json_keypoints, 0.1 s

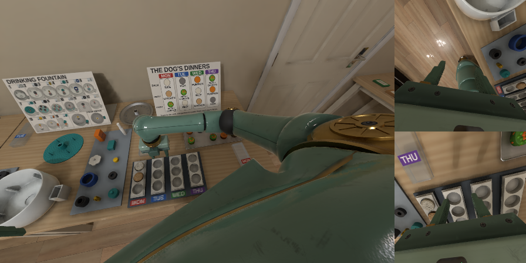R 419 -44 81, -1 1 -100, -39 -92 -1, 53. L 349 432 160, 0 0 -100, 40 -91 0, 69. Base. Camera 94 -39 637, 50 -32 -80, -54 -84 0
{"right": {"points": [420.3, -44.7, 201.4, 433.8, -10.2, 81.7, 405.1, -76.8, 81.2]}, "left": {"points": [348.0, 432.3, 280.3, 366.5, 391.6, 160.4, 330.6, 472.8, 160.1]}, "base": [0.0, 0.0, 0.000]}

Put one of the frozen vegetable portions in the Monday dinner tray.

{"right": {"points": [428.5, -96.1, 200.0, 441.3, -62.0, 80.1, 412.6, -128.6, 80.0]}, "left": {"points": [348.1, 432.1, 280.4, 366.6, 391.4, 160.5, 330.7, 472.7, 160.3]}}
